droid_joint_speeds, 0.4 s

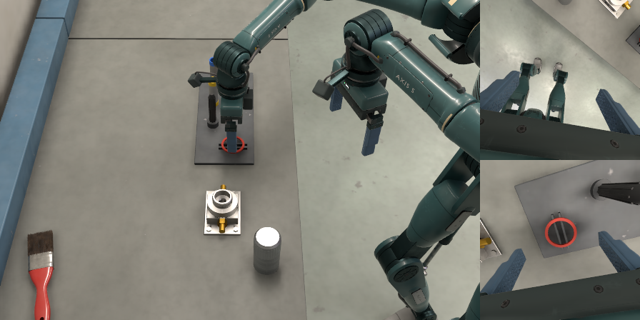R joints 91 53 -105 79 -86 77 -130, 522 -361 73, -1 0 -100, -42 -91 0, 105. L joints 116 3 -90 78 116 -97 77, 412 -63 322, 0 0 -100, 0 -100 0, 110. Torso joints 433. Camera 923 644 1191, -25 -61 -75, -92 38 0

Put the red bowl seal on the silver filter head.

[-0.19, -0.06, -0.02, -0.11, -0.05, -0.19, -0.04, 0.36, 0.00, 0.00, 0.00, 0.00, 0.00, 0.00, 0.00, 0.00, 0.000]
